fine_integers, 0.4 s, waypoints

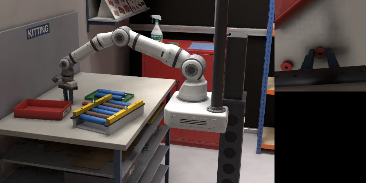R 772 -23 16, 1 1 -100, 93 -37 0, 31. Base. Camera -233 2004 780, 27 -91 -30, -96 -28 0
77221,-2330,1560,-25942,-17682,-155,3050,0,0,0

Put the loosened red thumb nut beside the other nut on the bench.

77243,-2328,1425,-25938,-17684,-150,4550,9,-1,-2
